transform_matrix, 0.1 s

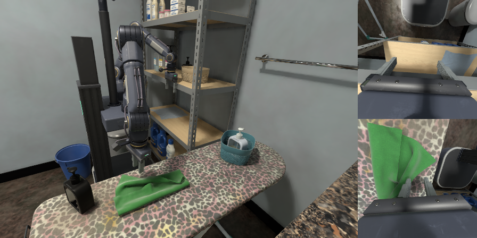R -69 -566 719, -2 12 -99, -22 97 12, 34. L 374 -47 892, 0 0 -100, 0 100 0, 110. Camera -237 -1126 1197, 50 77 -41, 85 -53 4
right matrix: -0.974 -0.223 -0.024 -0.069 -0.225 0.967 0.121 -0.566 -0.003 0.123 -0.992 0.719; gripper: 0.034
left matrix: -1.000 0.000 -0.002 0.374 0.000 1.000 0.003 -0.047 0.002 0.003 -1.000 0.892; gripper: 0.110

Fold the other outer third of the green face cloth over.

right matrix: -0.981 -0.193 -0.010 -0.095 -0.194 0.979 0.057 -0.544 -0.001 0.058 -0.998 0.708
left matrix: -1.000 0.000 -0.001 0.374 0.000 1.000 0.001 -0.047 0.001 0.001 -1.000 0.892
